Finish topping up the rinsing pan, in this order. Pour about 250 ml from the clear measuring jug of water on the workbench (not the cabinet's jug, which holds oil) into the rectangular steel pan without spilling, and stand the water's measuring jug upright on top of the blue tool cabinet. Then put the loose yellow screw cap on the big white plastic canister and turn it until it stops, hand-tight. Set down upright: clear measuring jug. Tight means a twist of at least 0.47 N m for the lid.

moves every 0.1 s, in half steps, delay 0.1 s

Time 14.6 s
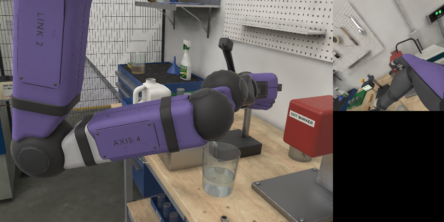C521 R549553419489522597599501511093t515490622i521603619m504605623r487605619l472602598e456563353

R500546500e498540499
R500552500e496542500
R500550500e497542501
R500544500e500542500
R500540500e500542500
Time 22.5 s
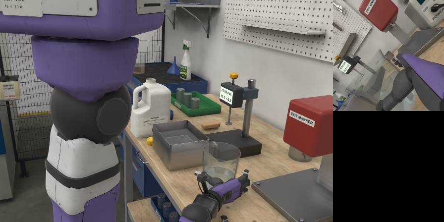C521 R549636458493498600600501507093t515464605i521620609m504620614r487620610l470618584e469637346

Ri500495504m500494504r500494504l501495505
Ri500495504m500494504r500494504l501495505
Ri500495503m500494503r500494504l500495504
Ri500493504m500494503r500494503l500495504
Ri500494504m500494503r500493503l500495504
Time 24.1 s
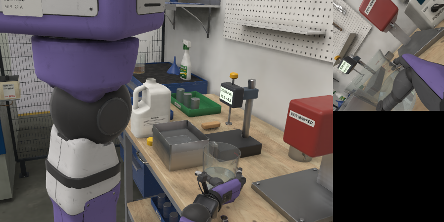C521 R549636458493498600600501507093t515467610i521601620m504598623r488598619l471597601e469637347

Rt500531513i499479503m500486500r500495501
R499500502t501534509i499473502m500479498r500493501l501497501
Rt500535508i499469502m500475497l501491504
Rt499537506i499468502m500475497l501491504
Rt498536506
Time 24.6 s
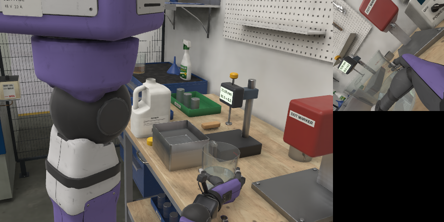C521 R550636459493497600600501507093t516477618i521596621m504594623r488594620l472591603e469637347

Rt498535506
hold
Rt497533506m501476497r500494501l500498501
R499500502
R498500504
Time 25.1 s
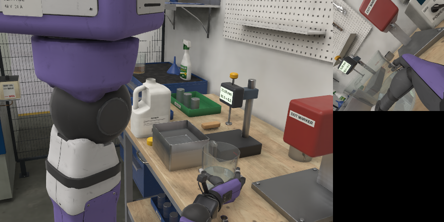C521 R550636459493497600600501507093t516477618i521596621m504594623r487593620l472588605e469637347

hold
hold
Rt496533506i500468501r501495500l500497501
hold
hold
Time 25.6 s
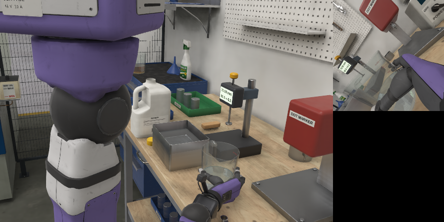C521 R549636459493497600600501507093t516477618i521596621m504594623r488593620l472587605e470637347

hold
Rr500494501l500496501
hold
hold
R500498500i500469501r500495500l500498501
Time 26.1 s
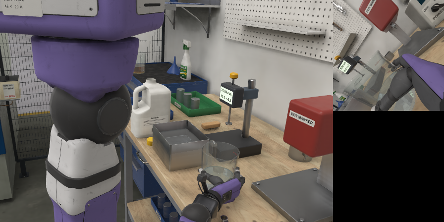C521 R549636459493497600600501507093t516477618i521595621m504593623r488593620l472587605e470637347

R500492500e500492500
R499478502e500478500
R500462500e500464500
R502450501i499470501r501494501l500496501e500458500
R502440501e500456500
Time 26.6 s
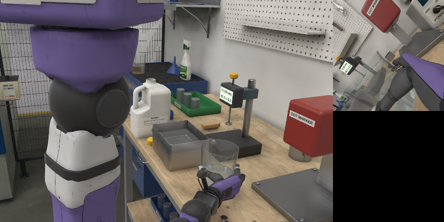C521 R549631459493498600600501507093t514477618i521595622m504593623r487593620l472587605e470630347

R502444501e500456500
R500448500t499534506i500471501m501477498l499498501e500456500
R500456500e500458500
R499456502e500458500
R501458503r500495501l500496501e500458500
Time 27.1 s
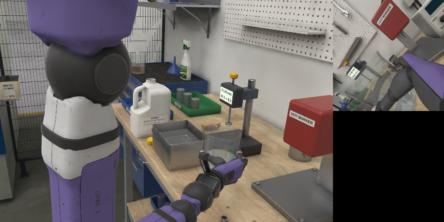C521 R549618459493498600600501507093t515477618i521595621m503593624r487593620l472588605e470619347

R502458501e500458500
R500456500e500458500
R500456500r501496500l500498501e500458500
R500456500e500458500
R502458501e500458500
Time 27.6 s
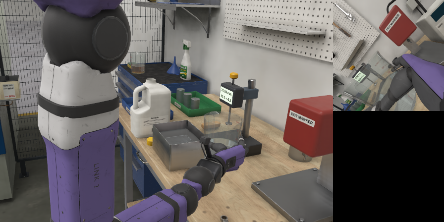C521 R549607459493498600600501507093t515477618i521595621m503593624r487593620l472588605e470608347

R500464500r500495501l500495501e500458500
R499478502e500466500
hold
Rl500499500
Rr501496500l500501500
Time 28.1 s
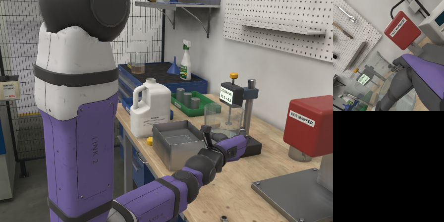C521 R549601459493498600600501507093t515477618i521595621m503593624r487593620l472587605e470601347

hold
hold
Rr500495501l500496501
Rl500494502
hold
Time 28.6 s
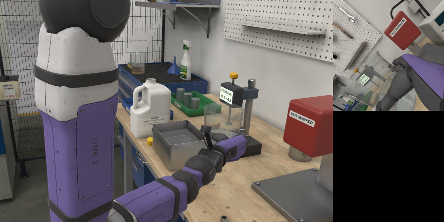C521 R549601459493498600600501507093t514477618i521595621m503594624r487593620l472588605e470601347

Rl500497501
Rr501496500l500495501
hold
hold
Rr500495501l500499500
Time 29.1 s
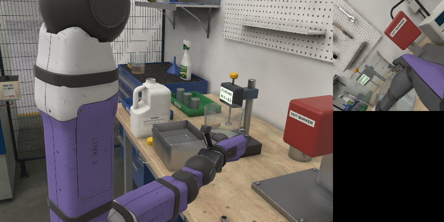C521 R549601459493498600600501507093t515477618i521595621m503593624r487593620l472587605e470601347

hold
Rl501500500
Rr501496500l500501500
hold
Rl500498501
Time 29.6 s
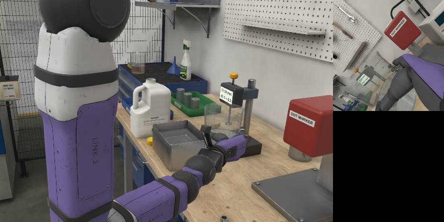C521 R549601459493498600600501507093t514477618i521595621m503594624r487593620l472589604e470601347

Rr500495501l500495501
hold
hold
R500500506502502501500t500534506i499470501l500501500
R497500516504506500500
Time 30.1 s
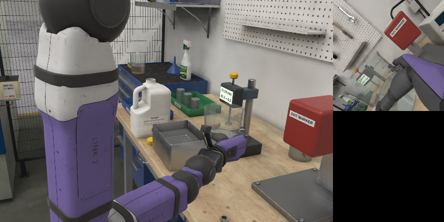C521 R549601459493498600600501507093t514477618i521595621m503593624r487593620l472588604e470601347

R493490527506512500500
R489472537506518500500r500496500l500496501
R485448546506522500500i500469501r501495501l500499500
R485434552504526500500
R483442562503528499500l500503499
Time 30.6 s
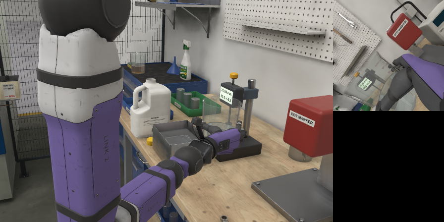C521 R547594468508493599600501493093t514477618i520595621m503594624r487593620l472589604e475601352

R479464571502530501500r500496500l500504499
R477494579502530501500
R478518584500528500500r500497500l501500500
R480532574495522496500r500495501
R481534561493518491500
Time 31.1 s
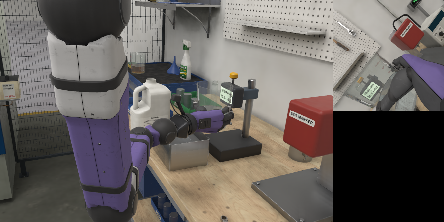C521 R542591487533492594594500467093t513477618i521595622m503594624r487594620l472592603e477597380

R487528540487512484500l500498501
R490518528483508478500r500496500
R497514518480506474500
R495510517479504472500l500498501
R496506514479504472500
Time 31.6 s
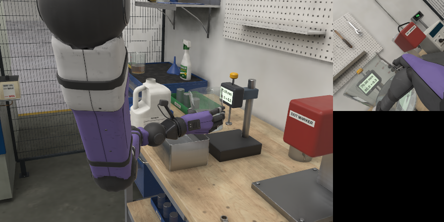C521 R540598496541498591589477460093t513477618i521595622m503593624r487594620l472590604e476592393

R496506509481504477500i500468501r501494501l499500500
R499504508487504484500
R501502509493502491500
R500500504498500495500t501534507i499469501r500496500l500498501
hold
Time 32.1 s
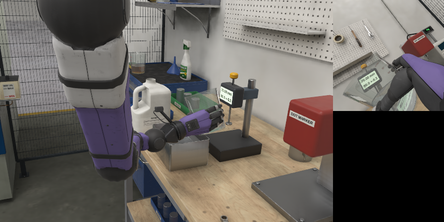C521 R539600498544503590582458461093t514477618i521595622m503593624r487593620l472589604e476590397

R500498500500500500500
hold
Rr501495501
R502496501499500497500
R502496501497500492500
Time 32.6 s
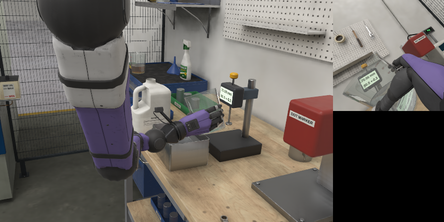C521 R539600498543503590582458462093t515476617i520594622m503593624r487592620l472588605e476590397

R504496500491500485500r500497500
R504494500487500479500
R503494497486500477500
R503496499485500474500
R501500498483500473500
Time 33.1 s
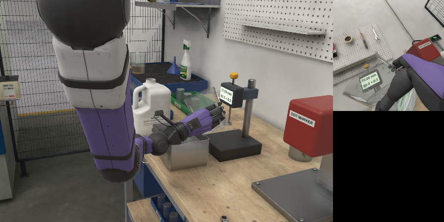C521 R540599498544505590574441467093t515476618i520594622m503592624r487592620l472588605e478591395

R500502500483500473500
R500504500485500474500r501496500l499498501
R501504503485500474500t502551504m501477496r501497500l500498501
R498502504487500479500
R497504503492498484500r500496500l501497501
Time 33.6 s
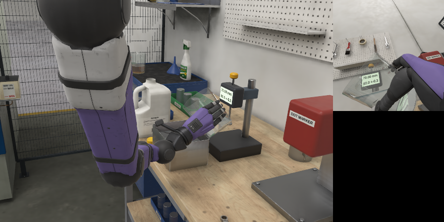C521 R541600497546508588557421477093t517477618i520594622m503592624r487592620l471587605e480592393

R497502503494498489500
R499502502495500491500
R498500504496500494500
R499502502496500494500
R499502502496500494500r501495500l501498501
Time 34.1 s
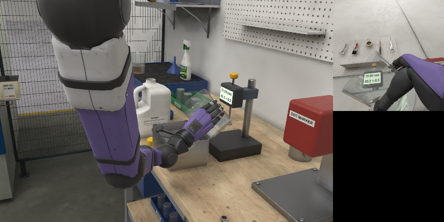C521 R540601498546509588550415482093t519477618i520594622m503592623r487591620l472585605e481592392

R500502500496500494500
R499500502498500495500
R499502502498500495500
R498502504497500492500
R499500502497500492500
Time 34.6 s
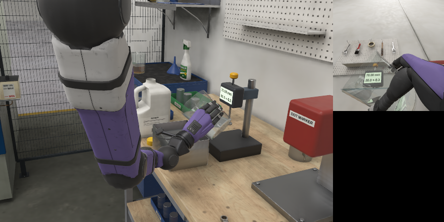C521 R540603498547509588546412485093t520477618i520594622m503592623r487591620l472585606e481592393

R499500502496500494500
R498502504496500494500
R498500504496500494500
R497498503498500495500
R497500501498500495500
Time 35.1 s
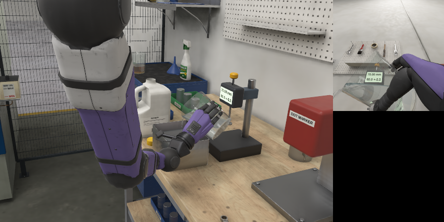C521 R540603498548510587540409488093t520477618i520594622m503592623r487591620l472585606e481592392

R497500501496500494500
R499500502496500494500
R498502499496500494500
R498500504498498495500
R499498502496498494500
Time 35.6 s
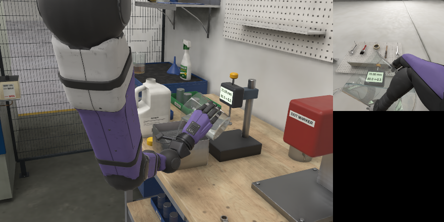C521 R539604498548510587535407492093t520477618i520594622m503592623r487591620l472585606e482593391

R499496502497500492500
R497498501497500492500
R496498505498500495500
R497498503498500495500
R497498503496500494500
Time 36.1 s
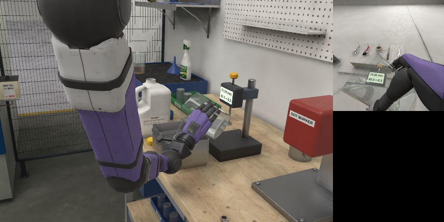C521 R539604499548510587530405494093t520477618i520594622m503592623r487591620l472585606e482593390

R499498502496500494500
R497498501496500494500
R497496501498500495500
hold
R500498500499500497500
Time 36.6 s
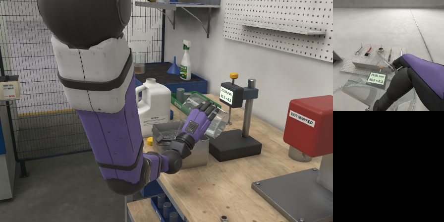C521 R538603499549511587526403498093t520477618i520594622m503592623r487591620l472585606e483594389

hold
hold
R501498503
hold
hold
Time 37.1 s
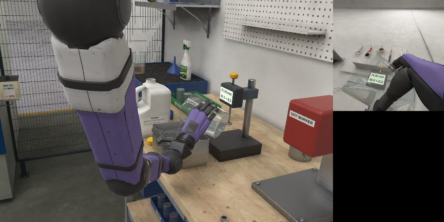C521 R538603499549511587525403498093t520477618i520594622m503592623r487591620l472585606e483594389

hold
hold
hold
hold
hold
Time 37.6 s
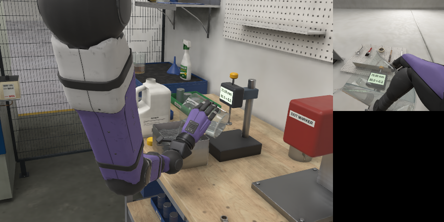C521 R538603499549511587525403498093t520477618i520594622m503592623r487591620l472585606e483594389

hold
hold
hold
hold
hold
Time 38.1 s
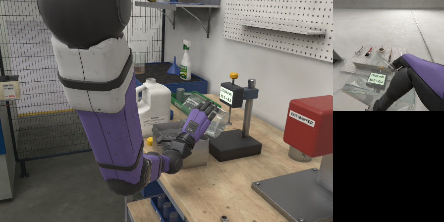C521 R538603499549511587525403498093t520477618i520594622m503592623r487591620l472585606e483594389

hold
hold
hold
hold
hold
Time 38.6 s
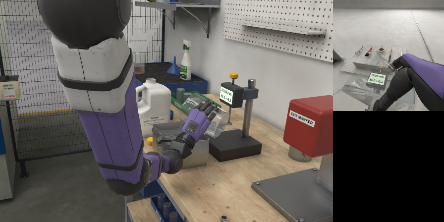C521 R538603499549511587525403498093t520477618i520594622m503592623r487591620l472585606e483594389

hold
hold
hold
hold
hold
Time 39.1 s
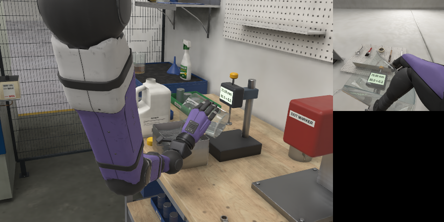C521 R538603499549511587525403498093t520477618i520594622m503592623r487591620l472585606e483594389

hold
hold
hold
hold
hold
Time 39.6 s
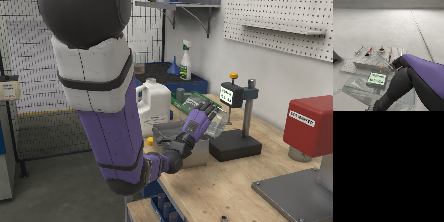C521 R538603499549511587525403498093t520477618i520594622m503592623r487591620l472585606e483594389

R498498499
R498498499499500497500
R499496502
R501496503499500497500
R499494502499500497500
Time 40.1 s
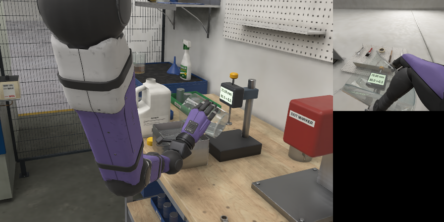C521 R538603499549511586524403499093t520477618i520594622m503592623r487591620l472585606e483594388

hold
hold
R499498502
hold
hold
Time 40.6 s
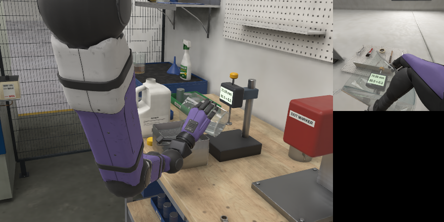C521 R538603499549511586523403499093t520477618i520594622m503592623r487591620l472585606e483594388

hold
hold
hold
hold
hold
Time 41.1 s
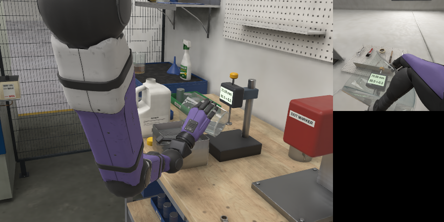C521 R538603499549511586523403499093t520477618i520594622m503592623r487591620l472585606e483594388

hold
hold
hold
hold
hold
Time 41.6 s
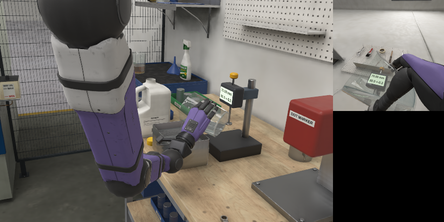C521 R538603499549511586523403499093t520477618i520594622m503592623r487591620l472585606e483594388

hold
hold
hold
hold
hold
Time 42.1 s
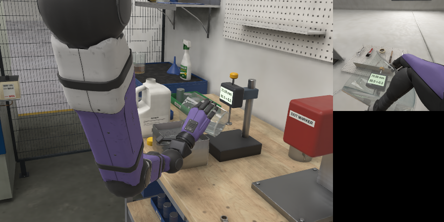C521 R538603499549511586523403499093t520477618i520594622m503592623r487591620l472585606e483594388

hold
hold
hold
hold
hold
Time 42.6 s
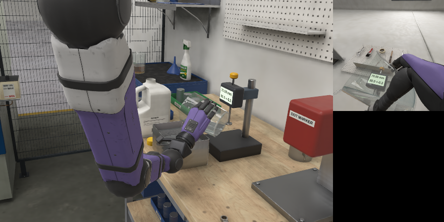C521 R538603499549511586523403499093t520477618i520594622m503592623r487591620l472585606e483594388

hold
hold
hold
hold
hold
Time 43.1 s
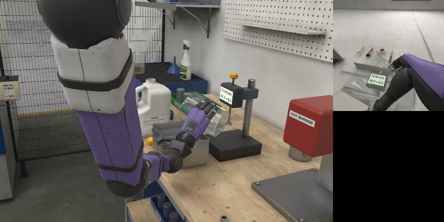C521 R538603499549511586523403499093t520477618i520594622m503592623r487591620l472585606e483594388

hold
hold
hold
R500500500501500503500
R503500499504500506500
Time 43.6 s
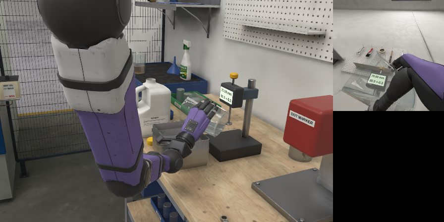C521 R538603499549511586523403499093t520477618i520594622m503592623r487591620l472585606e483594388

R506500496508500512500
R509500495512500518500
R509498495516500524500
R509498495517500527500
R509494495518500529500
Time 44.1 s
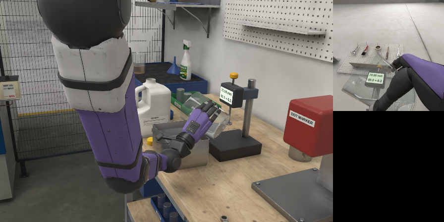C521 R539603498547510588538408490093t521477618i520594622m503592623r487591620l472585606e481593391

R509492495520500530500
R507488499520502530500
R505488498520502530500
R503486499519500532500
R502484501519498532500
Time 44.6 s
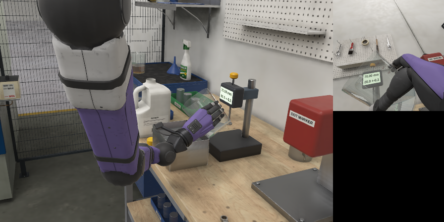C521 R540601498545507589562426474093t520477618i520594622m503592623r487591620l472585606e479592394

R498474506517496531500
R494464510515492530500
R485452515514486530500
R479442519512482529500
R477434525511482531500
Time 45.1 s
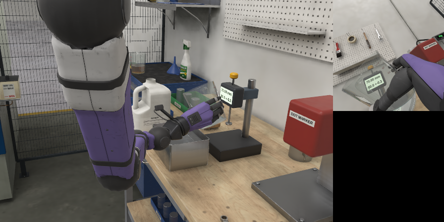C521 R538592501536506593582451471093t520477618i520594622m503592623r487591620l472585606e477594389

R478434526511482531500
R478434527512480529500
R481438525512480529500
R481438525512480529500
R481438525510480528500
